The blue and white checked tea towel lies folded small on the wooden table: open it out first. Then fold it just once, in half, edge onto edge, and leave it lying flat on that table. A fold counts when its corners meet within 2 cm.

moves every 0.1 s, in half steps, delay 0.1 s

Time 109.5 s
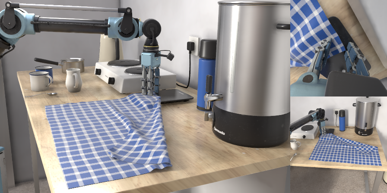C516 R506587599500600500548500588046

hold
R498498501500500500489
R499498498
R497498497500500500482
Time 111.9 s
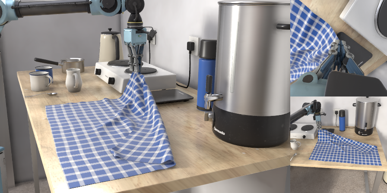C516 R486560597501600500576499565002

R402434486501538502500
R398446482501540502500
R393456478498540501500
R390472475498540501500
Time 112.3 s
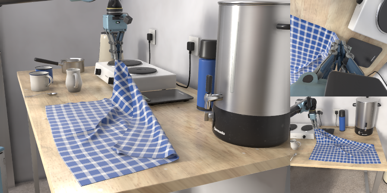C516 R465548593501600500591499541002

R388484472500540503500
R388500466501542502500
R392514464501542502500
R394528464498540501500
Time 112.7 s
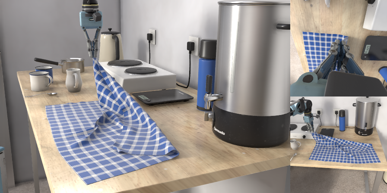C516 R443548587501600501599499512002

R399538463498540501500
R407548464500538503500
R416556462500536503500
R426564465500534503500
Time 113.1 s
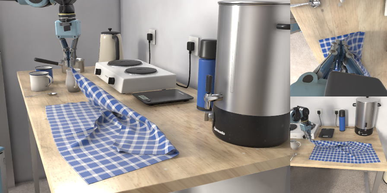C516 R423558579501600501599499484002

R431566465498532501500
R446564471498526501500
R457560475498522501500
R468560479498518501500
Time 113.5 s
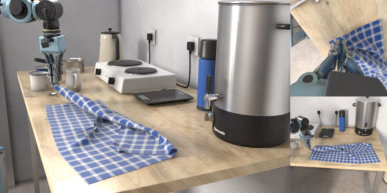C516 R413571573501600500594499467002

R471558483500514500500
R476552486500512500500
R482540487500510500500
R489522493
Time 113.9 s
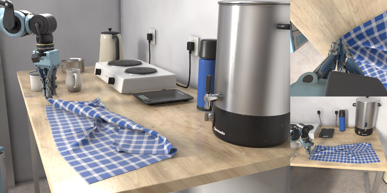C516 R407583569501600500590499457002

hold
R498498501
hold
hold
hold
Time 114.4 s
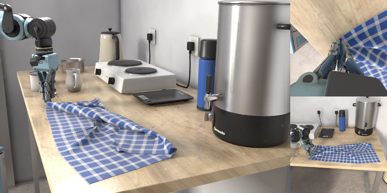C516 R406585569501600500590500456002

R494512502
R491526502498502501520
R491524502
R494508502
R491500505
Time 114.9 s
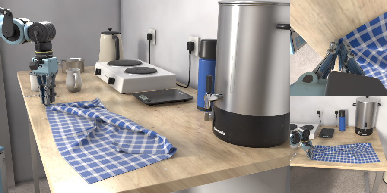C516 R405589569500600499590500456023

R487498506
R476502512
R470502514
R478502510
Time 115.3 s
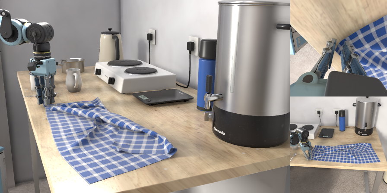C516 R402590570500600499590500456022

hold
hold
hold
R498498501
R498502501
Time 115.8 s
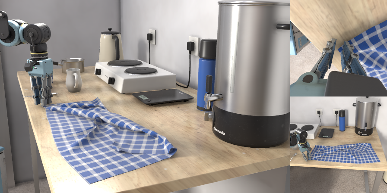C516 R400590571500600500590500456022

R498506501
R498508501
R498506501
R498498501
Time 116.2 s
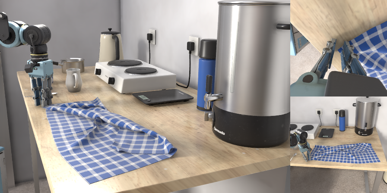C516 R400592571500600499590500456022

hold
hold
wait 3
R498496501
R498478501
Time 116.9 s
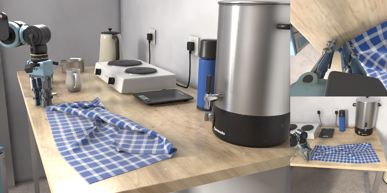C516 R400591571500600499590500456022

R502456499500500500524
R509440492502508499500
R525434483502520499500
R544436462501534502500
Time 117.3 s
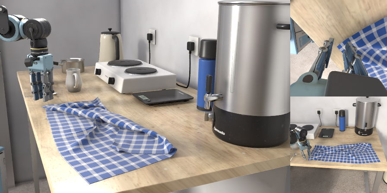C516 R402582570500600500588500452046

R564446439501546502500
R573466418500552500500
R574482407500552500500
R575492399498552501500
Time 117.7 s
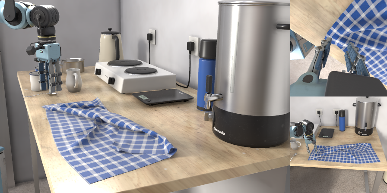C516 R413573559500600501571501430046

R576494396497552500500
R575496399497552500500
R574494400499552498500
R575494399499552498500
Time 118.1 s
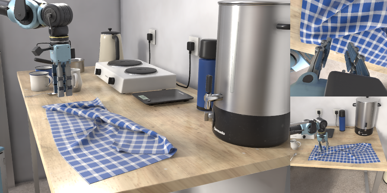C516 R431572535500600501536501407046

R575494399498552501500
R575496399498552501500
R575496399497550500500
R575494399499550498500
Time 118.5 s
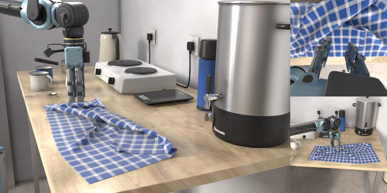C516 R445571517499600501505501400046

R575496399499552498500
R572500398499554498500
R572504398497552500500
R574510397497552497500
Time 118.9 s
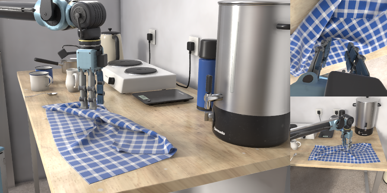C516 R462571493500600501463501407046

R571516400497552493500
R563520403495550491500
R559522414495544491500
R546518433495534494500
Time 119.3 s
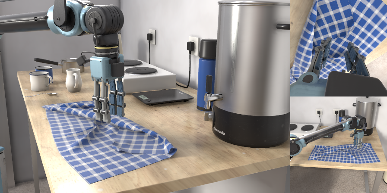C516 R477574473503600499433502426046

R529512453496524495500
R512504477497514497500
R504500492
hold
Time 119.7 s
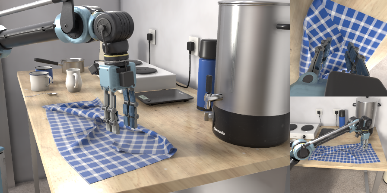C516 R482577464505600497423502437046

hold
R498500507500508500497
R499504511501516502500
R497506515503526503500
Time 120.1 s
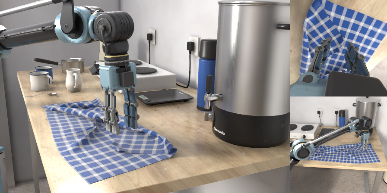C516 R482577465505600496420502440044

R497506518504532502500
R495506522505536503500
R495508522504538505500
R495510519504538505500
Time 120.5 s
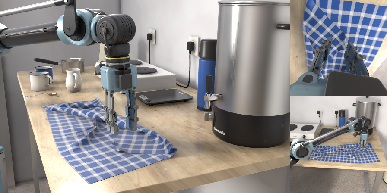C516 R482579469502600498408502460043

R495510519503538503500
R495510517503538503500
R495510517503538503500
R494514512501534502500
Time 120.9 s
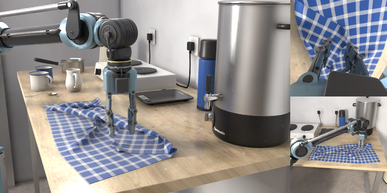C516 R481582472500600499401500487043

R495518509501530502500
R495528507500518500500
R498536504
R498522501
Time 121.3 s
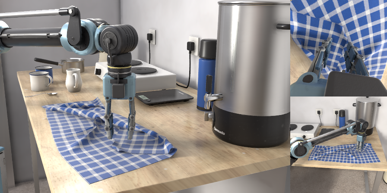C516 R481587474499600500400499504043

hold
hold
R498498501
hold
R497502503501502502500
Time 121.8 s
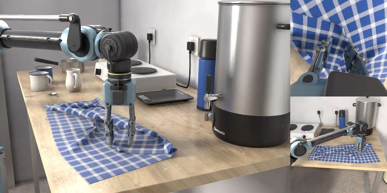C516 R481590474499600500400499504043

R496506501
R497510500
R497508500
R498508501
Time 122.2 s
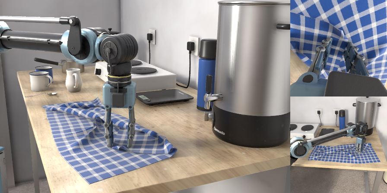C516 R480592474499600500400499505043

R498498501
hold
hold
hold
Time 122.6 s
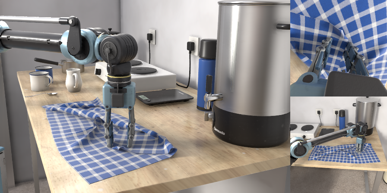C516 R480592474499600500400499505043

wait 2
R500498500500500500490
R503498500
R504498502500500500490
R506500501500500500490
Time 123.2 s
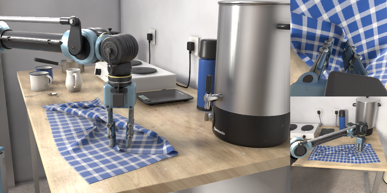C516 R481592474499600500400499505033

R507498499500500500490
R507498499500500500490
R506500501500500500490
R506498501500500500493
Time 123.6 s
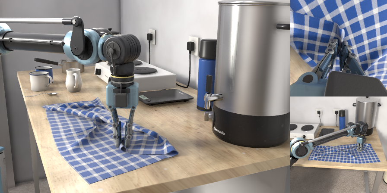C516 R483592474499600500400499505013

R504498499500500500494
R503498500
R500498503
hold
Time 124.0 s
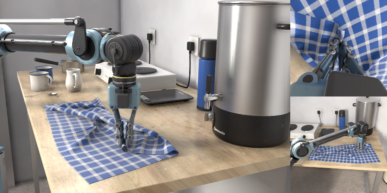C516 R484592474499600500400499506009

hold
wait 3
R499482498
R499462498499498498500
R501438494497494497500
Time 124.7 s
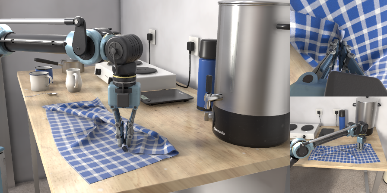C516 R484590474499600500400499505009

R504422489497492493500
R507408484492490486500
R508398481487486480500
R509392480483486475500
